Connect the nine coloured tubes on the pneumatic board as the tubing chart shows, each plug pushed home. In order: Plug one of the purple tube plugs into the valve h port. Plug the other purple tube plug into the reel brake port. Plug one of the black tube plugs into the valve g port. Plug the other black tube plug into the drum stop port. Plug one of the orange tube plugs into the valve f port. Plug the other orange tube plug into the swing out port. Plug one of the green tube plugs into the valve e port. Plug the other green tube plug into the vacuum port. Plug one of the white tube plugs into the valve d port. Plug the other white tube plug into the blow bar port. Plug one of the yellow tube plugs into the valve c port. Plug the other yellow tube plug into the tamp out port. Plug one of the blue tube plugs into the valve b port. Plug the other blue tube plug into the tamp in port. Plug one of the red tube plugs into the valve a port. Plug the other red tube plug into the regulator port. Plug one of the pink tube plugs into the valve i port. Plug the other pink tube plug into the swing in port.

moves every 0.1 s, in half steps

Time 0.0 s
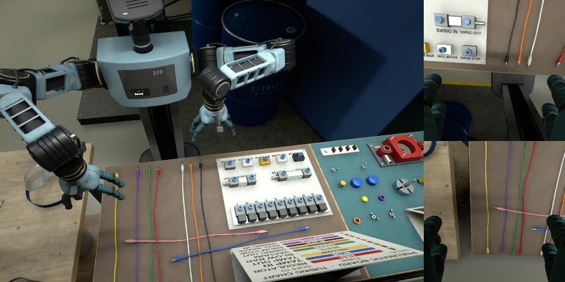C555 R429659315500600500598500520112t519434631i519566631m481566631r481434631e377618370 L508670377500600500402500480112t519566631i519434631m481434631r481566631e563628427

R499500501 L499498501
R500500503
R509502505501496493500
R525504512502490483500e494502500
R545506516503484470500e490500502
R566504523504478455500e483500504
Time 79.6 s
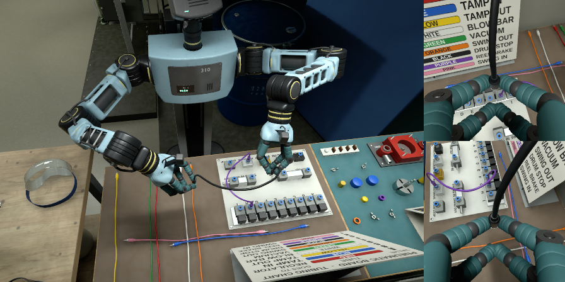C555 R489663325565576497495500400005t518489629i519510631m481506630r481496630e403657373 L549656332496579438400501508005t519511630i519490630m481496630r481506630e603630421

R476438467498516479500 L501512425478494504500
R485464481498510487500 L501504457485496502500
L501502482
hold
R500498503
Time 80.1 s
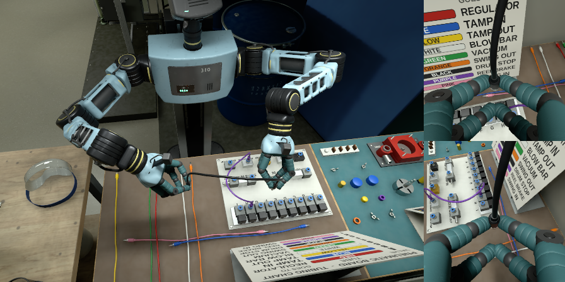C555 R486657322570571492489500401005t518489629i519510631m481506630r481496630e401656374 L549657325496573432400500506005t519511630i519490630m481496630r481506630e602632418

hold
hold
hold
hold
R502498504 L500498503
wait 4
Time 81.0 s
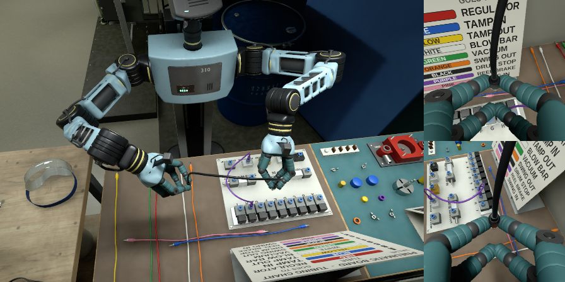C555 R486657322570571492489500401005t518489629i519510631m481506630r481496630e401656374 L549657324496573432400500506005t519511630i519490630m481496630r481506630e602632418

L500498503 B496503500
B486510500
B473519500
B463526500
B460529500
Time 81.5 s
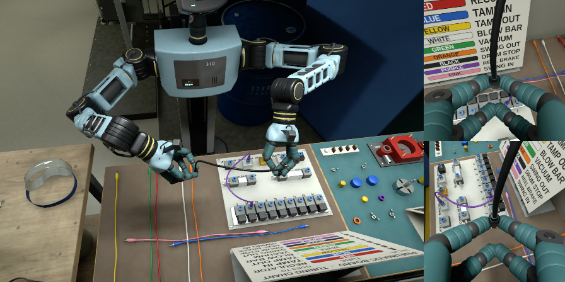C555 R493657335570571492489500401005t518489629i519510631m481506630r481496630e406656384 L555657337496573432400500506005t519511630i519490630m481496630r481506630e607632429

Rt501520489i500465475 B464526500
B474519500
B488509500
hold
hold
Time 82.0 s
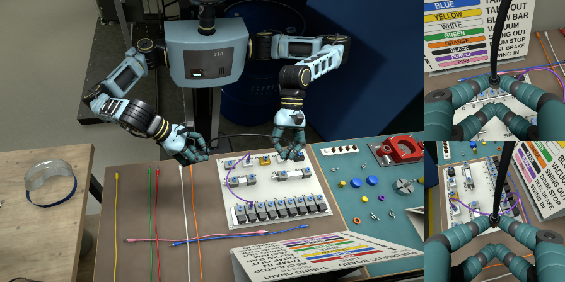C555 R498657344570571492489500401005t519489629i519510631m481506630r481496630e413656397 L561657347496573432400500506005t519511630i519490630m481496630r481506630e613632440

hold
hold
hold
hold
hold
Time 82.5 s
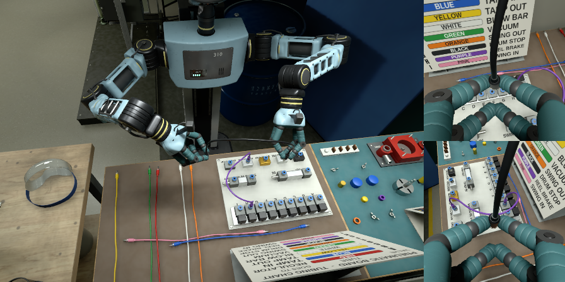C555 R498657345570571492489500401005t519489629i519510631m481506630r481496630e413656396 L561657347496573432400500506005t519511630i519490630m481496630r481506630e613632440

hold
hold
hold
hold
hold
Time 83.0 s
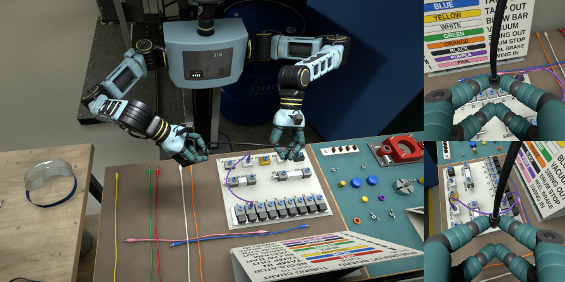C555 R498657344570571492489500401005t519489629i519510631m481506630r481496630e413656396 L561657347496573432400500506005t519511630i519490630m481496630r481506630e613632440

hold
R500502503500506500500 L497512497
R500506506500514500500 L497528492499500499500
R503512508500526500500 L496556483
R506518508500536500500 L493580475497500497500
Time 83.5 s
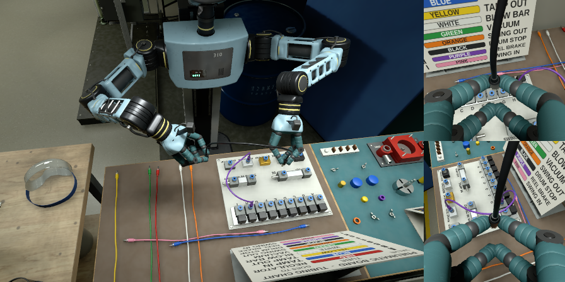C555 R498658345569571486480500402005t519489629i519510631m481506630r481496630e411656397 L560662345497573432400501505005t519511630i519490630m481496630r481506630e613633439

R507522510499544499500 L492600468498500496500
R509524511499548499500 L490612464497500494500
R509524511499550499500t499520490i501465474 L490616464497500494500
R509522511500548500500 L489616465e482534467
R507516510500538500500 L483606471497500497500
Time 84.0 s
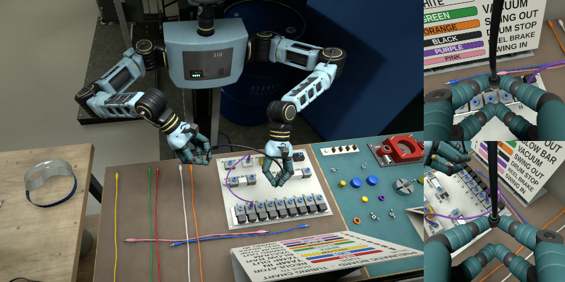C555 R500663346561571464449500414005t518489630i519510631m481506630r481496630e407658400 L559685337499572431400504505005t519511630i519490630m481496630r481506630e611640433

R506512508500528500500 L478594477497500497500
R503506506500516497500 L472580486
L469566493
L473548497
R500498503500502500500 L479534500
